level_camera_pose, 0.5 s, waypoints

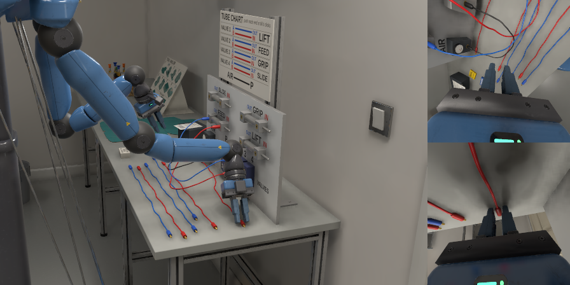R 102 716 1425, 15 82 -55, 96 0 26, 18. L -195 535 1818, 35 90 24, -77 43 -47, 19. Base. Camera 734, 1 31 95, 100 -2 0
R525679606515582445596500526018 L451634705535590524423543453019 B500500500

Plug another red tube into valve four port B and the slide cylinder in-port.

R526678606515582445596500526000 L452634705
